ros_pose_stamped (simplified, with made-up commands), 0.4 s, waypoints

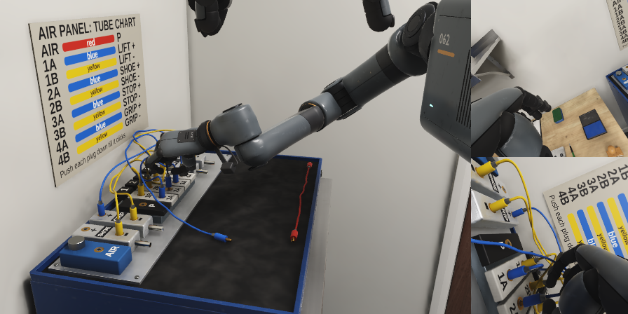R 628 -255 76, 35 -47 -81, 94 14 32, 6, tips 17 31 107, 25 62 109, 6 44 75, -13 40 67. L 421 331 441, 0 0 -100, -100 0 0, 96, tips 17 13 122, 29 -106 123, 6 -107 125, -18 -107 121. Base. Camera 460 652 453, 1 -94 -35, -100 -1 0
right_pose: {position: {x: 0.6277, y: -0.2548, z: 0.0763}, orientation: {x: 0.652, y: 0.694, z: -0.055, w: 0.302}}
right_gripper: {position: 0.0055}
right_thumb: {thumb_x: 0.0174, thumb_y: 0.0309, thumb_z: 0.1074}
right_index: {index_x: 0.0253, index_y: 0.0621, index_z: 0.1086}
right_middle: {middle_x: 0.0056, middle_y: 0.0437, middle_z: 0.0748}
right_ring: {ring_x: -0.0131, ring_y: 0.0401, ring_z: 0.0667}
left_pose: {position: {x: 0.4211, y: 0.3315, z: 0.4413}, orientation: {x: -0.707, y: 0.707, z: -0.002, w: 0.000}}
left_gripper: {position: 0.0960}
left_thumb: {thumb_x: 0.0169, thumb_y: 0.0126, thumb_z: 0.1220}
left_index: {index_x: 0.0291, index_y: -0.1060, index_z: 0.1235}
left_middle: {middle_x: 0.0056, middle_y: -0.1069, middle_z: 0.1246}
left_ring: {ring_x: -0.0180, ring_y: -0.1070, ring_z: 0.1210}
base: {forward: 0.0000, left: 0.0000, turn_left: 0.000}

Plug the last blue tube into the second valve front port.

right_pose: {position: {x: 0.6280, y: -0.2565, z: 0.0754}, orientation: {x: 0.653, y: 0.693, z: -0.052, w: 0.301}}
right_gripper: {position: 0.0047}
right_thumb: {thumb_x: 0.0174, thumb_y: 0.0314, thumb_z: 0.1073}
right_index: {index_x: 0.0253, index_y: 0.0610, index_z: 0.1086}
right_middle: {middle_x: 0.0056, middle_y: 0.0442, middle_z: 0.0754}
right_ring: {ring_x: -0.0133, ring_y: 0.0404, ring_z: 0.0660}
left_pose: {position: {x: 0.4212, y: 0.3315, z: 0.4412}, orientation: {x: -0.707, y: 0.707, z: -0.001, w: 0.000}}
